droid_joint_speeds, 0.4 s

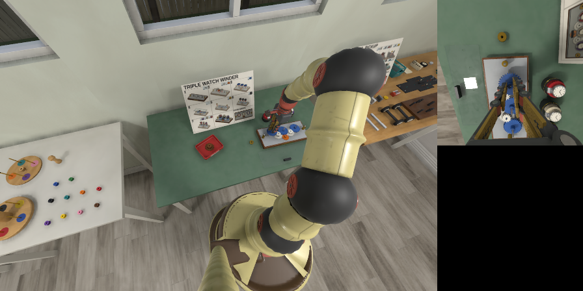R joints 20 16 36 91 0 37 62, 547 -187 84, 0 0 -100, 99 14 0, 13. Torso joints 254. Base. Camera 42 183 887, 47 -4 -88, -9 -100 0

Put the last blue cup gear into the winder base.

[0.00, 0.02, 0.01, -0.01, 0.00, -0.03, 0.00, 0.93, 0.000, 0.000, 0.000, 0.000]
